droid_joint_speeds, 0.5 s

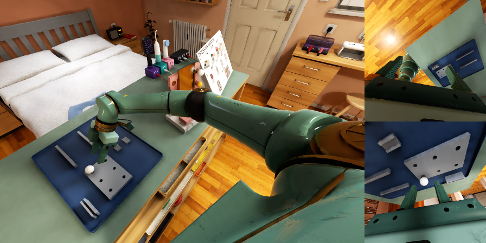R joints 72 12 -80 62 -104 75 102, 527 39 89, -9 55 -83, -99 -15 1, 44. L joints 130 72 -96 112 -127 144 -134, 370 369 394, 1 1 -100, 87 -50 0, 110. Torso joints 380. Base. Head -36 47. Camera 116 -46 577, 55 -40 -73, -59 -81 0

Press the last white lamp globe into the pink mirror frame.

[-0.03, -0.17, -0.01, -0.21, 0.00, -0.04, -0.04, 0.60, 0.00, 0.00, 0.00, 0.00, 0.00, 0.00, 0.00, 0.00, 0.000, 0.000, 0.000, 0.000, 0.00, 0.00]
